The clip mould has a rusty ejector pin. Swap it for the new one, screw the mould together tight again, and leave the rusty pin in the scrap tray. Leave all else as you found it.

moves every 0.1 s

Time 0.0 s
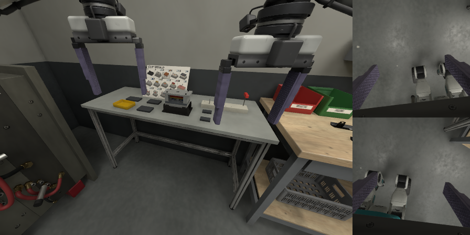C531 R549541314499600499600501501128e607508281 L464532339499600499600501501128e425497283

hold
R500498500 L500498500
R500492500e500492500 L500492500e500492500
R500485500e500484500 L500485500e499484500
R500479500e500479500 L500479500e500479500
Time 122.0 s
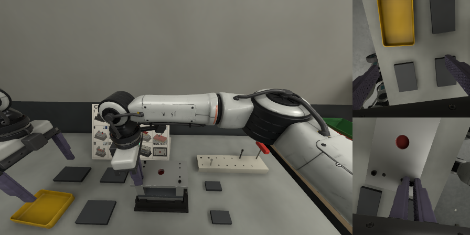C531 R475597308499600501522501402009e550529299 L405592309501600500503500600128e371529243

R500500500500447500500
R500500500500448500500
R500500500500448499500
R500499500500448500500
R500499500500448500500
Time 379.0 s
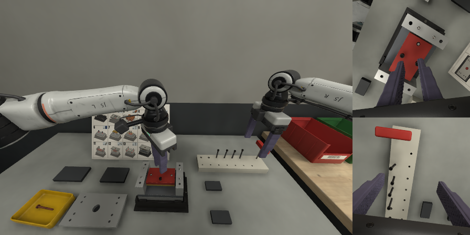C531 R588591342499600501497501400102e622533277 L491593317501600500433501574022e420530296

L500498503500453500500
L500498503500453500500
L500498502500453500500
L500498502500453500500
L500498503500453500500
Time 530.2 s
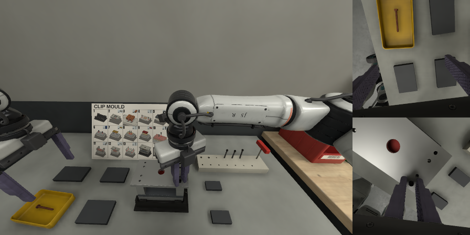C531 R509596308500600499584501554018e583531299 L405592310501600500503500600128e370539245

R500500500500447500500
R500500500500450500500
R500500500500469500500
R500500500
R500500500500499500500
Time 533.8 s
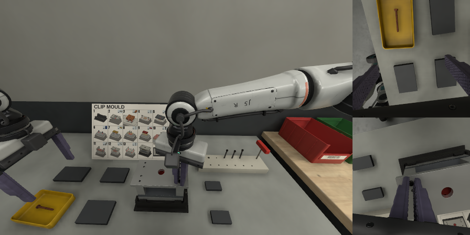C531 R508596308501600501412501547009e581513295 L405592310501600500503500600128e370539245

R500501500500554500500
R500501500500553500500e495486494
R500501500500553500500
R500501500500550500515
R500501500500531500508
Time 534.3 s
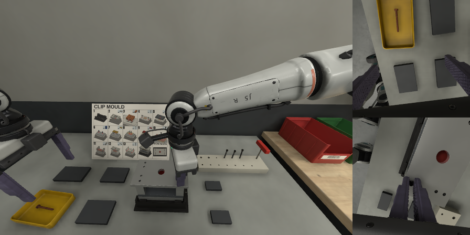C531 R508596309501600500487500599009e578506292 L405592310501600500503500600128e370539245

R500501500500511500500
hold
hold
hold
R500499501500477500500
R500499501500454500500
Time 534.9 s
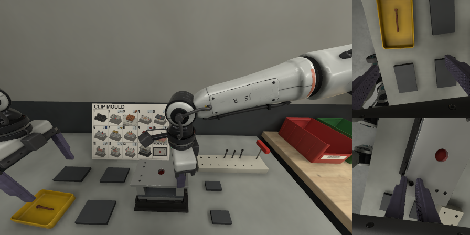C531 R508596309501600500478500597017e578506292 L405592310501600500503500600128e371539245

R500500500500447500500
R500500500500446500500
R500500500500446500500
R500500500500447500500
R501500500500447500500e503508503
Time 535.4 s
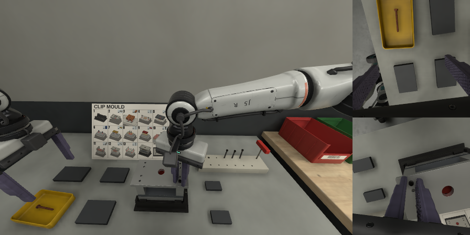C531 R508596308501600501405501532017e581514295 L405592310501600500503500600128e370539245

R501499500500446500500
R500500500500446500500
R499500500500446500500
R499500500500447500500
R500500500500447500500
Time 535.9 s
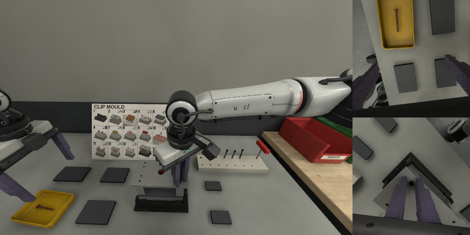C531 R508596307500600501424501435017e582520297 L405592310501600500503500600128e370539245

R500500500500446500500
R500501499500446500500e500508502
R500500500500447500500
R500500500500447500500
R500500500500446500500
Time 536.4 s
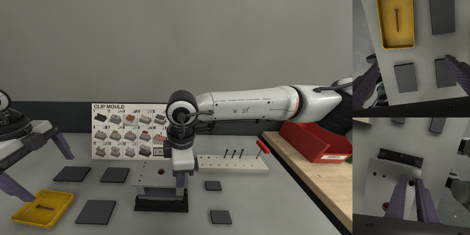C531 R509596307499600501516501401017e583525298 L405592310501600500503500600128e370539245

R500500500500446500500e500504501
R500500500500447500500
R500500500500447500500
R500500500500446500500
R500500500500446499500
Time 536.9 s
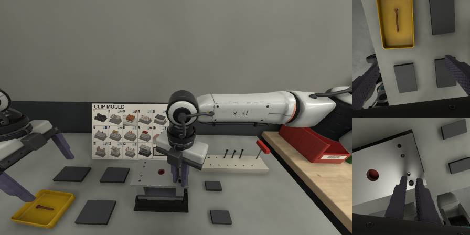C531 R509596308499600500589501454017e583528299 L405592310501600500503500600128e370539245

R500500500500446499500
R500500500500447500500
R500500500500447500500
R500500500500446500500e498503501
R500500500500446500500
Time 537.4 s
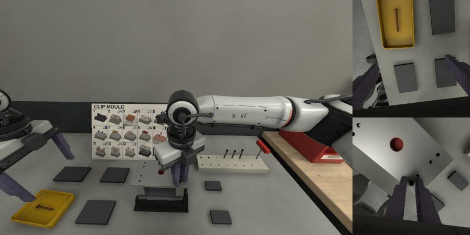C531 R509596308500600499580501561017e583532300 L405592310501600500503500600128e370539245

R500500500500450500500
R500500500500469500500
hold
hold
R500500500500500500483
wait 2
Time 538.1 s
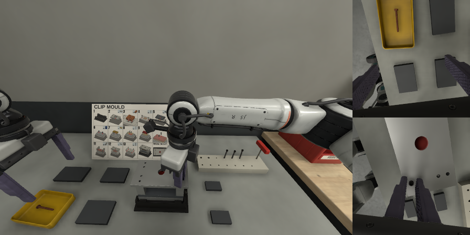C531 R509596309500600499542501591017e583534300 L405592310501600500503500600128e370539245

hold
hold
hold
R500500500500504500500
R500500500500523500500
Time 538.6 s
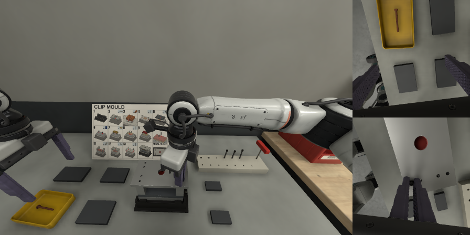C531 R509596309500600499545501590008e583534300 L405592310501600500503500600128e370539245

R500500500500543500500
R500500500500552500500e499493499
R500501500500553500500
R500501500500554500500
R500501500500554500500
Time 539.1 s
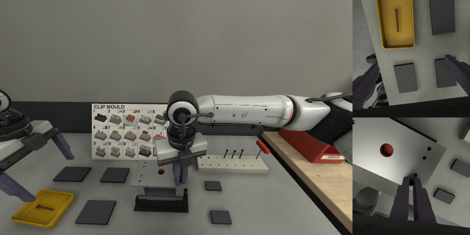C531 R509596308499600499599501517008e583531299 L405592310501600500503500600128e370539245

R500501500500553500500e500491498
R500501500500553500500
R500501500500554500500
R500501500500554500500
R500501500500554500500
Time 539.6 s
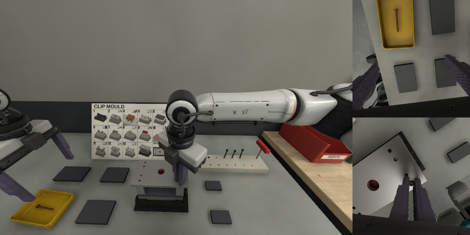C531 R509596307499600500566501425008e583526299 L405592310501600500503500600128e370539245

R500501500500554500500
R500501500500553500500e500491498
R500501500500553501500
R500501500500554500500
R500501500500554500500
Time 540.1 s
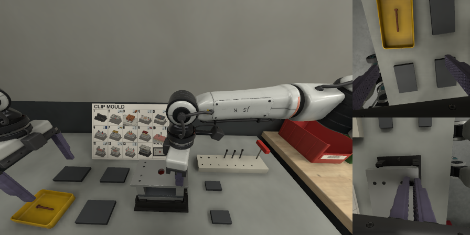C531 R509596307499600501479501402008e583522298 L405592310501600500503500600128e370539245

R500501500500553500500
R500501501500553500500e498488497
R500501500500554500500
R500501500500554500500
R500501500500554500500
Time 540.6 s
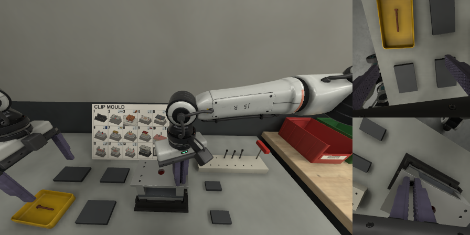C531 R508596307500600501403500477008e582517296 L405592310501600500503500600128e370539245

R500501500500553500500
R500501500500553500500
R501501500500554499500e495487495
R500501500500554499500
R500501500500554500500
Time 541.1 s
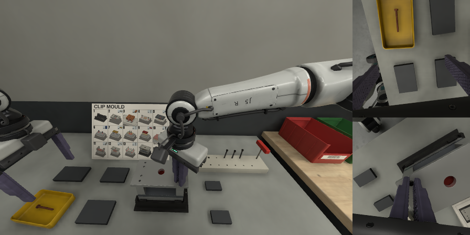C531 R508596308501600500423500564008e580511294 L405592310501600500503500600128e370539245

R500501500500553500500
R500501500500549500514
R500501500500531500509
hold
hold
